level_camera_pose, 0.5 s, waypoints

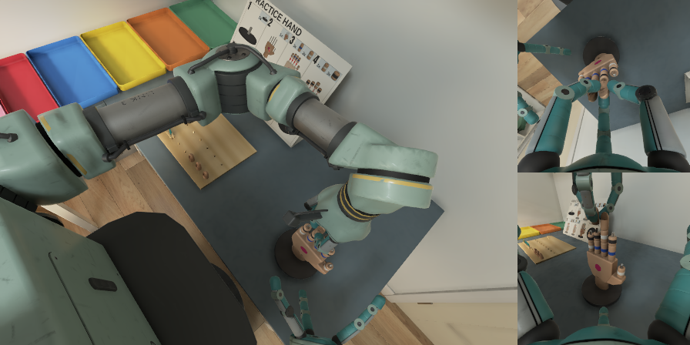R 180 527 32, 16 0 99, 85 50 -14, 142, tips 0 -109 127, 96 55 129, -96 55 129. L 178 467 127, 1 100 0, -65 0 76, 11, tips 0 15 146, 12 -6 146, -11 -6 146. Base. Camera 690, 10 88 46, 99 -11 0
R545632258516500599585550486142t500500500i500500500m500500500 L545617282501600500435500576011t500500500i500500500m500500500 B500500500

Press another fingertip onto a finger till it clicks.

R545632258516500599586550486142 L545618282500600500434500575000t501489494i489508493m507506496
